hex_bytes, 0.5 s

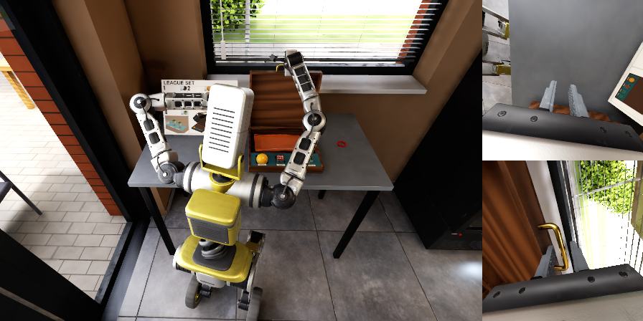R 223 487 1186, 2 45 89, 1 -89 45, 30. L -115 728 904, 0 100 0, 3 0 100, 24. Base. Camera 860, 0 69 72, 100 1 0

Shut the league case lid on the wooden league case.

813804805800800800FFF800800800800800800C79800800800
